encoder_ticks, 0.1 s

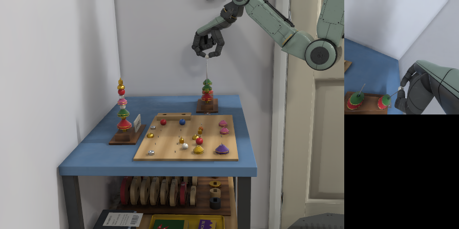R joints 18 4 126 2 -90 -2, 553 -128 939, 6 -1 -100, 96 -26 6, 3, tips 22 40 128, 25 69 130, 8 54 77, -13 52 68. Torso joints 655. Base. Camera 276 1308 1155, 27 -92 -29, -96 -27 -4
2258,2099,3485,2074,1022,2021,3,22,40,128,25,69,130,8,54,77,-13,52,68,655,0,0,2048

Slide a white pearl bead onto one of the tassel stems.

2258,2096,3482,2074,1030,2020,0,23,43,127,25,66,129,8,54,77,-13,52,68,655,0,0,2048
